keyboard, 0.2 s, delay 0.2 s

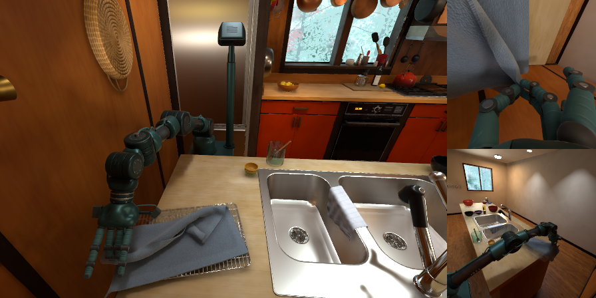R -296 540 324, -9 85 -52, 19 -50 -85, 0, tips 0 -12 145, 35 78 145, 12 5 147, -12 4 146, -35 88 141. Camera 1552, 0 52 85, 100 0 0

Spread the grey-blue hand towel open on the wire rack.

> d1 f9 s2
